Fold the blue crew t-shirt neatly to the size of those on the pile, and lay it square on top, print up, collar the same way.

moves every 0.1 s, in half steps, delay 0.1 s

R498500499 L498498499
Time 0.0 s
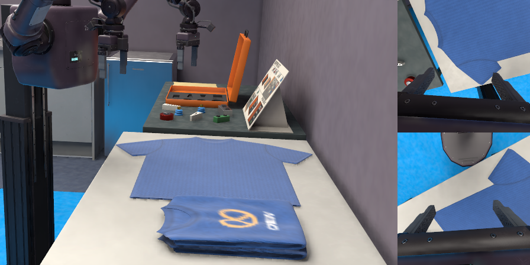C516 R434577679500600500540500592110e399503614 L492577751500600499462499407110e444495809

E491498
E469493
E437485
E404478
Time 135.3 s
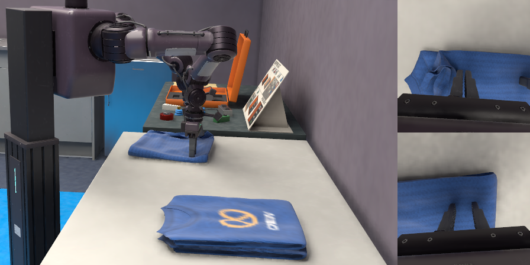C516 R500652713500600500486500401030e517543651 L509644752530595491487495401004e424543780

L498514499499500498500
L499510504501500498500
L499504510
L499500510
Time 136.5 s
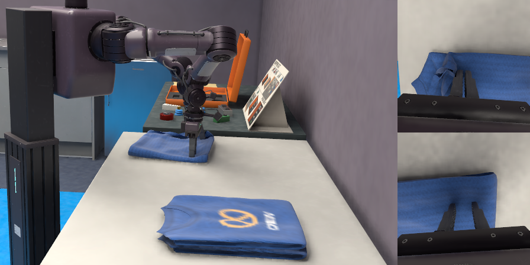C516 R500652713500600500486500401030e517543651 L510648758532594494488498401004e424546780

L501500519503498497500
L500500521
L500500521504500499500
L500498521504498499500
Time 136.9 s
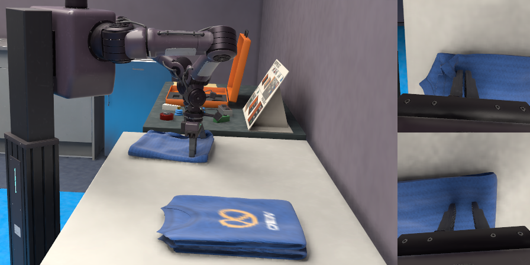C516 R500652713500600500486500401030e517543651 L511648762534594496488500401004e423546781

L501498519504498499500
L499500518
L499500518502500499500
L498500520504498499500
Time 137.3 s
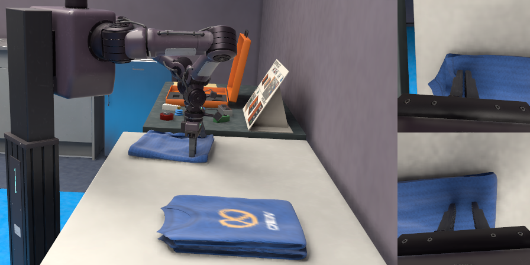C516 R500652713500600500486500401030e517543651 L511648767534594499489503401004e423546781

L501500519e508500494
L501498517502498499500e507498496
L500498515502500499500
L498500514504500501500
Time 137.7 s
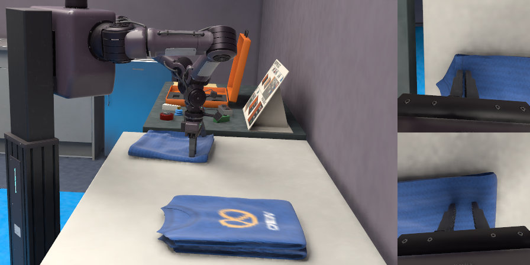C516 R500652713500600500486500401030e517543651 L512648771534594502491506401004e424546781

L498500514
L500500513502498499500
L500500513
hold
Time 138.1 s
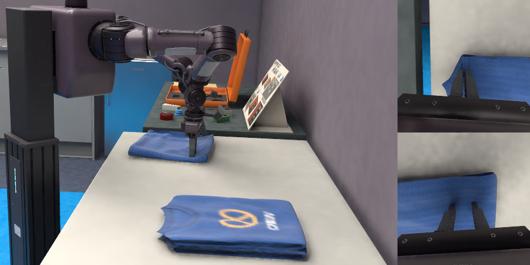C516 R500652713500600500486500401030e517543652 L512649774534594505491508401004e424546781

hold
hold
R498494499500500500536 L498492499500500500540
R498488499 L496484499499500502540
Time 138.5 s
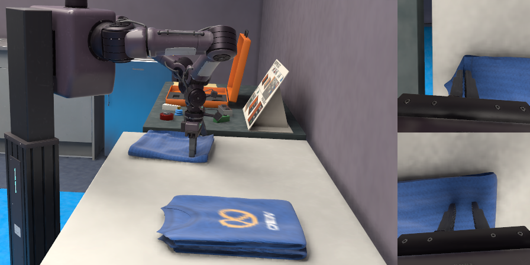C516 R500652713500600500486500401030e517543652 L513649775534594505491508401004e424546781

R498484499 L496480499499500504540
R498480499 L494480500499500504540
R498478501 L494478500499500504540
R497476503 L492478500499500504540
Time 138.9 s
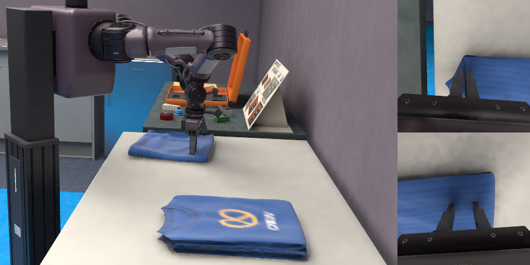C516 R500649713500600500486500401041e517542650 L512645775532595504491507401012e424544781

R498476501 L492480500499502504540
R499476504e499484504 L490478499499502504500
R502474513 L477476499500500508500
R504474522 L458476500499500510500
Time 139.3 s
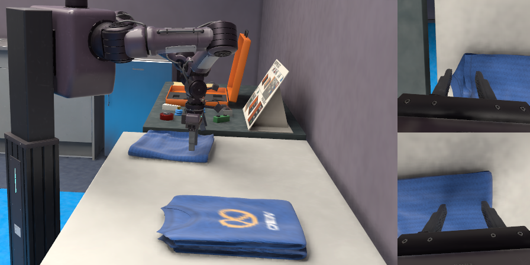C516 R500644713500600500486500401066e517539650 L511641775529596503490506401044e423541781

R508472536 L437478502498500512500
R510470549 L422478504498500514500e470468522
R512478558 L416482502498500514500
R514486565 L414488501498500514500
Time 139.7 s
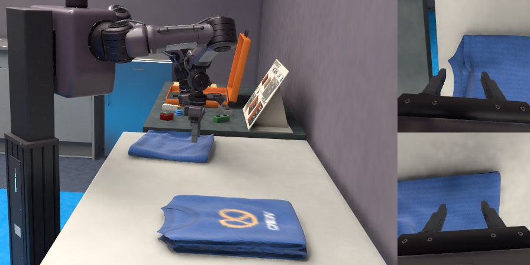C516 R503637723500600500486500401066e516536658 L496635775519598502490504401066e416533787

R516492572 L416494500498500514500
R518496579e480502573 L418500501498500514500
R522498588e470500585 L419502499498500514500
R522496592 L421504499498500512500
